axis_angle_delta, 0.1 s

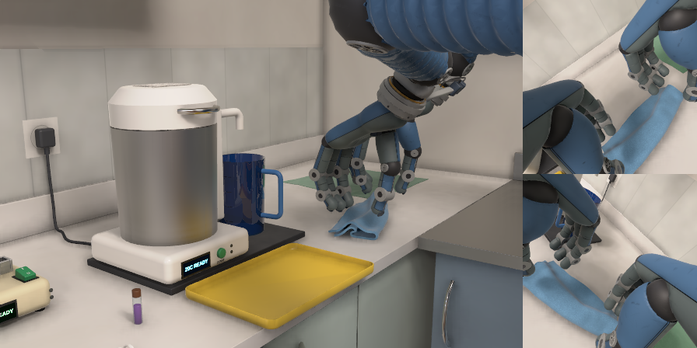R 739 -472 70, 0 0 -100, 90 43 0, 50, tips 26 37 198, 37 113 200, 8 113 200, -22 114 193. L 701 -299 71, 0 0 -100, -100 4 0, 51, tips 27 -36 198, 37 -113 199, 7 -113 200, -22 -114 194. Camera 144 712 371, 61 -76 -21, -78 -63 -1

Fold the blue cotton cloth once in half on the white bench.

right position: 0.0 0.0 0.0; gripper: 5.0; thumb: 0.0 0.0 0.0; index: 0.0 -0.1 0.0; middle: 0.0 0.0 0.0; ring: 0.0 0.0 0.0
left position: 0.7 0.2 0.1; rotation: -0.11 -0.33 -0.94 2.7; gripper: 5.1; thumb: 0.0 0.0 0.0; index: 0.0 0.0 0.0; middle: 0.0 -0.1 0.0; ring: 0.0 0.0 0.0
